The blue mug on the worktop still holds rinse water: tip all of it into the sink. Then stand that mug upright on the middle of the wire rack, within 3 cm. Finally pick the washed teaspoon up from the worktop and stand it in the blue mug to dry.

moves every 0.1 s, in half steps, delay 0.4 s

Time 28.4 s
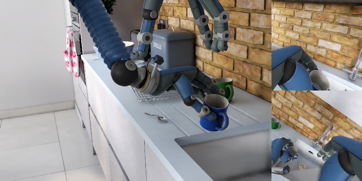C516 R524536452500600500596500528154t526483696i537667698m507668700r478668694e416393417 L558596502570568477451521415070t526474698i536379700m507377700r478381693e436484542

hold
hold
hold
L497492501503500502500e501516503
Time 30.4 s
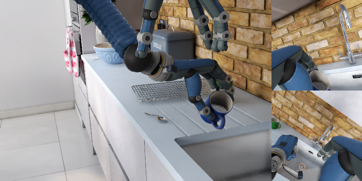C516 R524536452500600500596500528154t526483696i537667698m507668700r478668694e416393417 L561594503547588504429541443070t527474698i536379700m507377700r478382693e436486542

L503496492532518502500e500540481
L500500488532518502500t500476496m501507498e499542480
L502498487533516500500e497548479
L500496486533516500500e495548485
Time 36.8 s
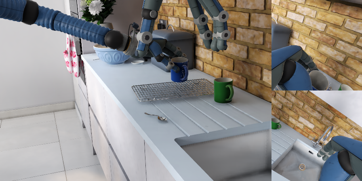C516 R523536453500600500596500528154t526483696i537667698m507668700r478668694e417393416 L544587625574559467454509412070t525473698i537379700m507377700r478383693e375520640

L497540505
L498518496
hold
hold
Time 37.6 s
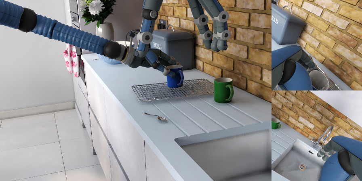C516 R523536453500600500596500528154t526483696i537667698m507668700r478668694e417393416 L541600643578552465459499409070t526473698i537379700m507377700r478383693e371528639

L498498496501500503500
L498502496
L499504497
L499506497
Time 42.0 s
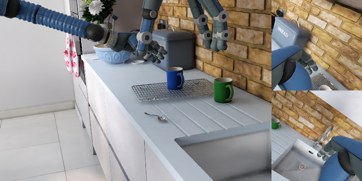C516 R523536453500600500596500528154t526483696i537667698m507668700r478668694e417393416 L522581652577554465459499409110t526494698i537358700m507358699r478357694e352512651

hold
hold
hold
Lt500501500i499497500m500503500
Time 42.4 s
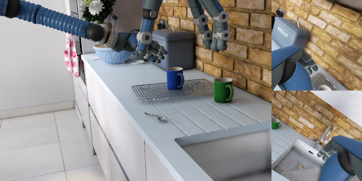C516 R523536453500600500596500528154t526483696i537667698m507668700r478668694e417393416 L522581651577554465460499409110t526494698i537358700m507358699r478357694e352512651

Lt500507501i497490501m500525491r500517498
Lt500516500i493484500m501554467r501552480
Lt501519499i492486499m503565434r503575443
Lt500516498i493486497m503542437r504558420
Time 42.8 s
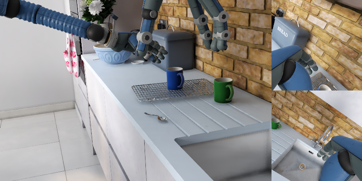C516 R523536453500600500596500528154t526483696i537667698m507668700r478668694e417393416 L522581651577554465459499409110t526494698i537358700m507358699r478357694e352512651

Lt500509498m502518461r503526436
hold
Lm501502492r500500492
hold
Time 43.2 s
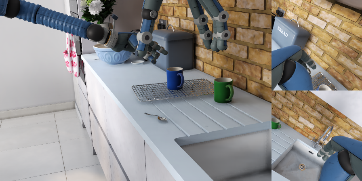C516 R523536453500600500596500528154t526483696i537667698m507668700r478668694e417393416 L522581651577554465459499409106t526509698i530342700m508412665r479410671e352512651

hold
L496494488502502501500t500493502i500514502
L495492478504504505500t500488502i499519502
L493486457509506511500i500517501
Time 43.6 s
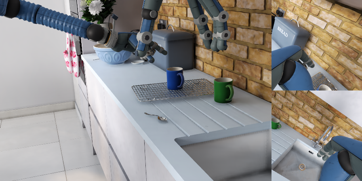C516 R523536453500600500596500528154t526483696i537667698m507668700r478668694e417393416 L522581651577554465459499409110t526517696i527333698m510430625r482436608e352512651

L491484437513510516500t500488500i500512500
L488480413519514522500t500490499i500512500e533456498
L487482396523518527500t500490499i500513500e542450494
L486486383525520531500t500489500i500512500e553454489
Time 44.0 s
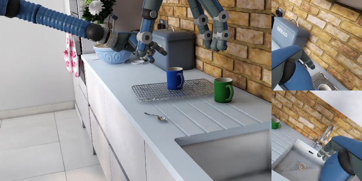C516 R523536453500600500596500528154t526483696i537667698m507668700r478668694e417393416 L522581650576554465459499409097t526511698i527346700m511430620r482436607e352512651

L487494379526522534500t500487500i500512500
L485504377526524534500t500487500i500512495
L485512377526524534500t500489500i501512490
L485520377526524534500t500489500i503512481e587470466
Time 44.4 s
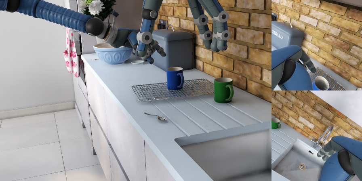C516 R523536453500600500596500528154t526483696i537667698m507668700r478668694e417393416 L520579637567566466453503412075t527497698i526363700m511430620r482436607e355505651

L486528376526522534500t500489496i504511484
L486536376526522534500t501490491i503510489
L485544373526522534500t502490484i502510497
L486550376526522534500t502490482i500506500e613486433
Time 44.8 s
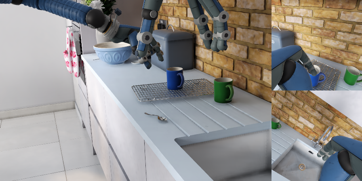C516 R523536453500600500596500528154t526483696i537667698m507668700r478668694e417393416 L517580617550582471442507419052t527482698i527380695m511430620r482436607e364497649

L486554376526522534500t501488487i500504500e617494424
L485560380524520533500t501490494e614502417
L487564386523518530500t500492498e609510411
L487574403520516525500t500504503i500502500r500499499e594524416
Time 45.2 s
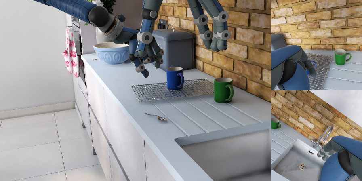C516 R523536453500600500596500528154t526483696i537667698m507668700r478668694e417393416 L513587597530593480431507428031t528468689i531393678m511430620r482436607e379492642

L490580424517514518500t500498500i501508497m500500497r500499496
L491584451511510512500t500497499i500501500m499500500r500500499
L493580471506506506500i500498501m500500501r500500501
L496560488t500497499
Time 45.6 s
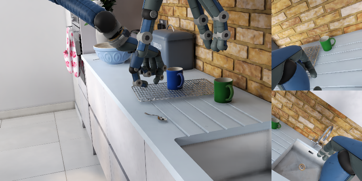C516 R523536453500600500596500528154t526483696i537667698m507668700r478668694e416393417 L510598577510599492422502438017t529456676i531397678m511430620r482436607e397492629

L496540495r500500501
L496518499
hold
L497498501
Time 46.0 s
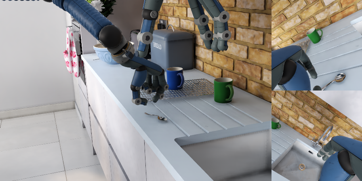C516 R524536452500600500596500528154t526483696i537667698m507668700r478668694e417392416 L508613567499600500418499443013t529454676i532399678m510430619r482435606e408497618

hold
hold
hold
hold
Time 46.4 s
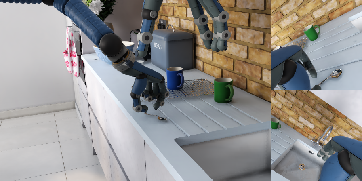C516 R523536453500600500596500528154t526483696i537667698m507668700r478668694e417392416 L508619566499600500418499443013t529452676i532397679m511430620r482435607e409500617

L496498502
hold
hold
hold
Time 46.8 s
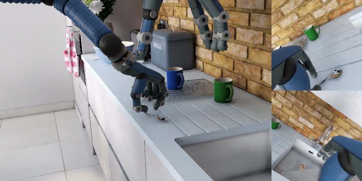C516 R523536452500600500596500528154t526483696i537667698m507668700r478668694e417392416 L508619566500600500418500443013t529452676i532397679m511430620r482435607e409500617

hold
L497502501
L496506499
L494510501
